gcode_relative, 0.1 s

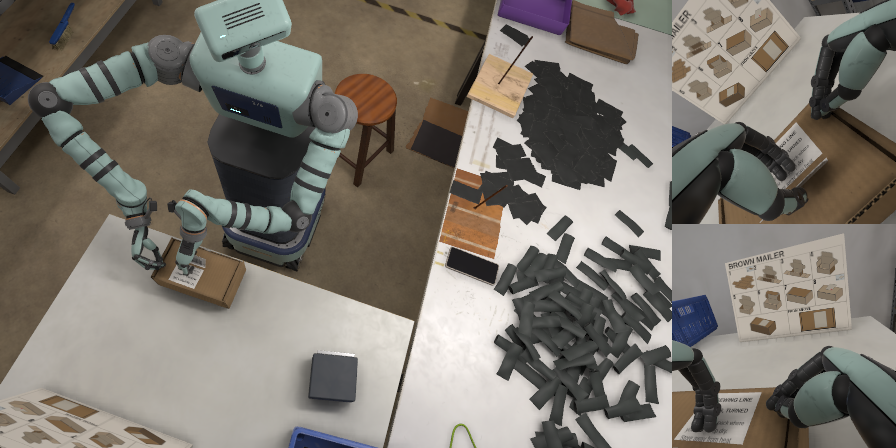R 567 -88 846, 18 81 -56, 98 -21 1, 0, tips 10 42 102, 17 38 103, 3 41 103. L 534 -18 847, -8 0 -100, -100 -1 8, 19, tips 13 -25 104, 18 -56 105, 4 -56 105. Base. Camera 819 379 1992, -42 -4 -91, -30 95 10

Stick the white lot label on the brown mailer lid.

T1 G91 G1 X-0.2 Y-0.2 Z0.4
T2 G91 G1 X-5.1 Y0.3 Z-0.1 A0.0 B0.0 C0.0 S28.2
T2 M100 (thumb) -0.1 2.4 -0.1
T2 M100 (index) 0.0 -1.7 0.0
T2 M100 (middle) 0.0 -1.7 0.0
